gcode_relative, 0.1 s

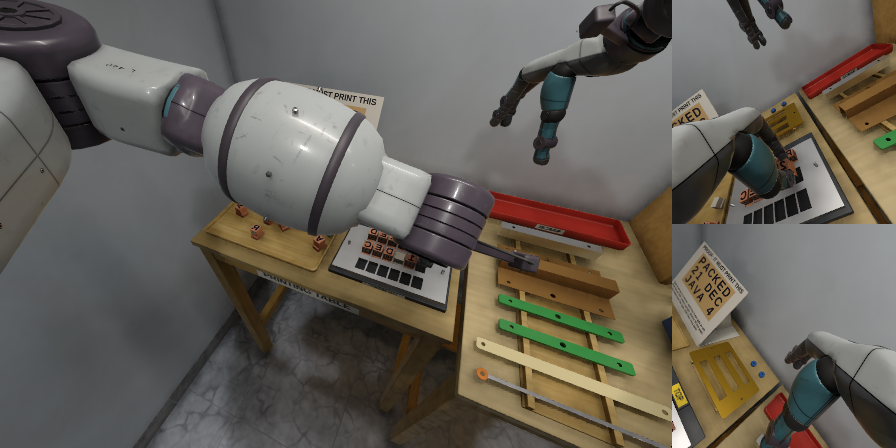R 685 -369 254, 0 0 -100, 100 0 0, 119, tips 21 -14 152, 30 130 154, 6 130 154. L 553 -198 79, 9 -4 -100, -93 36 -10, 5, tips 22 -40 153, 24 -75 155, 9 -56 78. Base. Head -3 46. Camera 245 -4 486, 70 -3 -72, -5 -100 0

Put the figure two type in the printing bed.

T2 G91 G1 X0.4 Y0.3 Z-0.6 A0.0 B0.0 C0.0 S0.0
